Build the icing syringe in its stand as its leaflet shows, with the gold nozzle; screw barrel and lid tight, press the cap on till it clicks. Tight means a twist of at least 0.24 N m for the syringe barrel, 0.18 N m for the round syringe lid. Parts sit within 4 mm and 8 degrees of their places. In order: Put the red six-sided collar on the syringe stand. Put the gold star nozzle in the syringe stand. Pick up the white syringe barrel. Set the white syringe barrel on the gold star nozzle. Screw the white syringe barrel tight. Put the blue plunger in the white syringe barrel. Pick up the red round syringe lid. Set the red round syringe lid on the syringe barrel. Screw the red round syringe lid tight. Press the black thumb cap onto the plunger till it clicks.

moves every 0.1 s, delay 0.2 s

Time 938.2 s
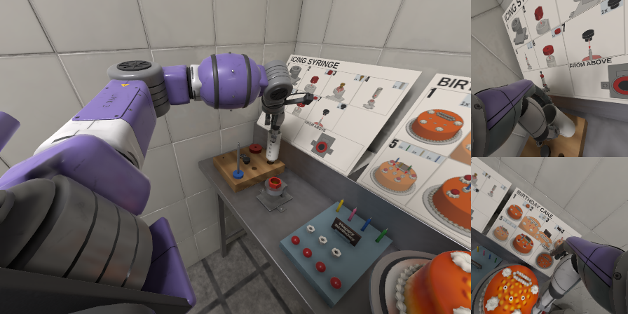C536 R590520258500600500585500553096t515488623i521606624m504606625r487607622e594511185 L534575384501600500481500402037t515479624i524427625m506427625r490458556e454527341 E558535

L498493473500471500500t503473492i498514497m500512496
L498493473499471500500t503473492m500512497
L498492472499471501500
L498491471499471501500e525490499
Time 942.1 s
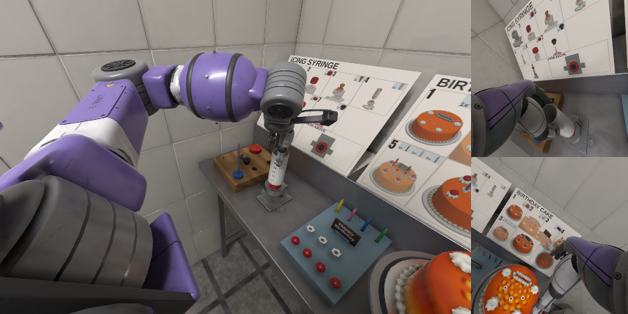C536 R591521258500600500585500553096t515488623i521606624m504606625r487607622e594511185 L530572349500600500465500406036t516479624i524427625m506427625r490457556e447528339 E558535

L499502500499550499500t501480495m500508497
L499502501499550500500
L500502501498551500500t501481496i498511498
L501502501498550500500
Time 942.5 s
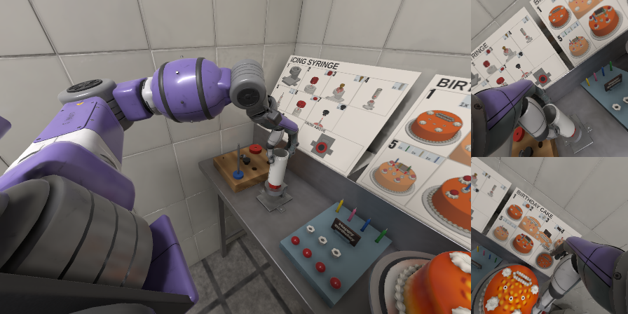C536 R591521258500600500585500553096t515488623i521606624m504606625r487607622e594511185 L530572349500600501407500464036t516478624i524427625m506427625r490457556e434534334 E558535

L501502501499550500500t501479495i498512498m500509498
L500502501499551500500
L500502500499551501500
L501502500499551501500e545487511
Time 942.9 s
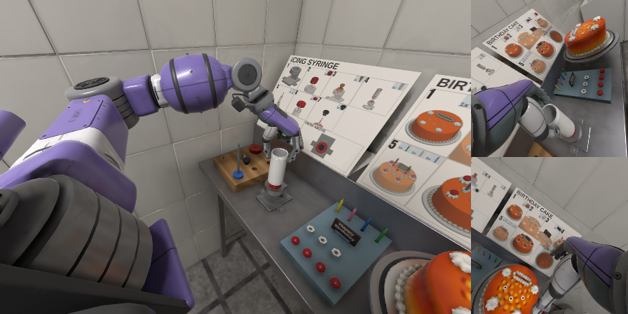C536 R591521258500600500585500553096t515488623i521606624m504606625r487607622e594511185 L530572349500600501404500529036t516479624i524427625m506427625r490457556e438533336 E558535

L501502500499552501500
L501501500499552501500
L501502500500551502500t500480495i499511498m501508498e551490503
L501502500500550502500
